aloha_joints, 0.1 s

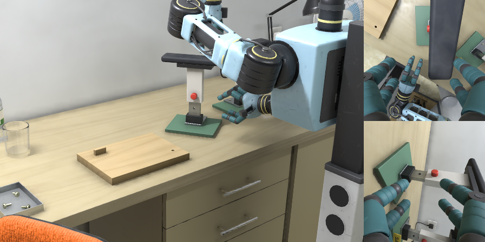R joints 79 23 -126 130 -18 -98 109, 426 -21 125, 95 21 -24, 22 15 97, 46, tips 19 -31 131, 19 31 131, -19 31 131, -19 -31 131. L joints 107 7 -84 67 -76 102 6, 498 -10 312, -1 -2 -100, 56 -83 2, 86, tips 18 52 131, 19 -51 131, -19 -51 131, -19 51 131. Torso joints 656. Base. Camera -780 1202 752, 70 -60 -37, -64 -76 2
[1.867, 0.124, -1.475, 1.163, -1.332, 1.786, 0.103, 0.77, 0.018, 0.052, 0.131, 0.019, -0.051, 0.131, -0.019, -0.051, 0.131, -0.019, 0.051, 0.131, 1.372, 0.407, -2.194, 2.274, -0.307, -1.715, 1.906, 0.41, 0.019, -0.031, 0.131, 0.019, 0.031, 0.131, -0.019, 0.031, 0.131, -0.019, -0.031, 0.131, 0.656, 0.000, 0.000, 0.000]

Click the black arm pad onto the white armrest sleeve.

done
